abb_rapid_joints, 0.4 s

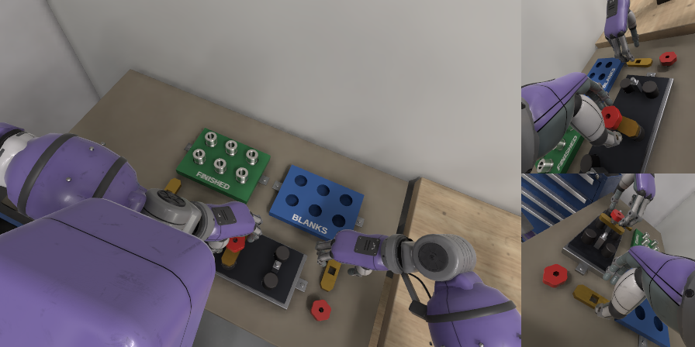R joints 133 63 -96 99 126 -72 -59, 481 -210 62, 0 0 -100, 0 100 0, 45, tips 15 17 124, 24 76 126, 6 77 125, -10 40 66. L joints 168 33 -120 131 83 -44 64, 422 1 102, -1 1 -100, -78 63 1, 51, tips 15 -14 124, 23 -79 125, 6 -80 126, -10 -41 66. Torso joints 330. Camera 262 -84 709, 46 15 -87, 42 -91 7
T_ROB_R: MoveAbsJ [133.1,63.4,-95.5,99.1,126.3,-72.1,-58.9], vmax, fine, tool0;
T_ROB_R: g_MoveTo 44.9;
T_ROB_R: Set_thumb [15.2,16.8,124.2];
T_ROB_R: Set_index [23.8,76.5,125.5];
T_ROB_R: Set_middle [6.4,76.9,125.2];
T_ROB_R: Set_ring [-9.9,40.3,65.6];
T_ROB_L: MoveAbsJ [168.1,33.0,-119.5,130.6,83.4,-43.9,63.7], vmax, fine, tool0;
T_ROB_L: g_MoveTo 50.7;
T_ROB_L: Set_thumb [15.1,-13.8,124.4];
T_ROB_L: Set_index [23.5,-79.3,125.1];
T_ROB_L: Set_middle [5.9,-79.8,125.6];
T_ROB_L: Set_ring [-9.9,-40.5,65.9];
Set_torso [329.7];

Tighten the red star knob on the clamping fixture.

T_ROB_R: MoveAbsJ [133.0,63.5,-95.5,99.1,126.3,-72.1,-59.0], vmax, fine, tool0;
T_ROB_R: g_MoveTo 45.0;
T_ROB_R: Set_thumb [15.4,16.9,124.2];
T_ROB_R: Set_middle [6.4,77.0,125.2];
T_ROB_R: Set_ring [-9.9,39.7,65.6];
T_ROB_L: MoveAbsJ [154.8,21.0,-101.1,127.8,80.5,-88.2,115.6], vmax, fine, tool0;
T_ROB_L: g_MoveTo 50.8;
T_ROB_L: Set_thumb [14.9,-13.5,124.4];
T_ROB_L: Set_index [24.0,-79.8,125.1];
T_ROB_L: Set_middle [5.9,-79.9,125.6];
T_ROB_L: Set_ring [-9.9,-40.5,65.4];
